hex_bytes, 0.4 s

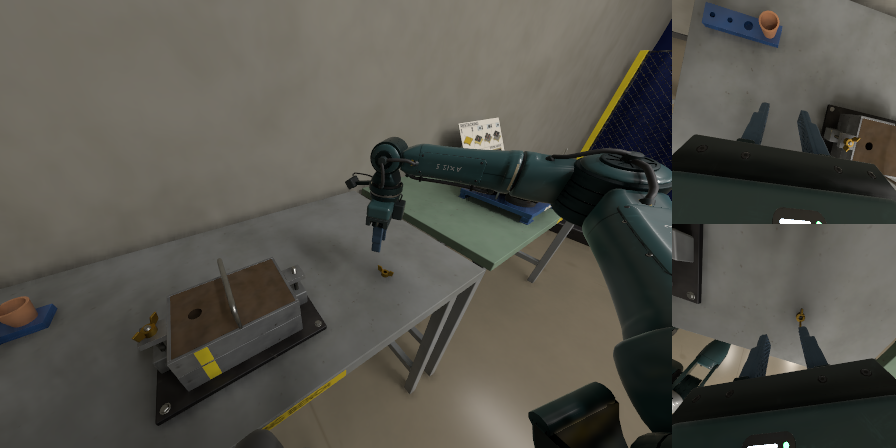R 106 336 438, 0 100 -1, 40 1 92, 41. L -511 233 148, -24 90 37, 83 -1 55, 41. Base. Camera 477, 0 55 84, 100 0 0

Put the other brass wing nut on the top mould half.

70297FB4B805803ADFA0D800800800800800800A14800800800
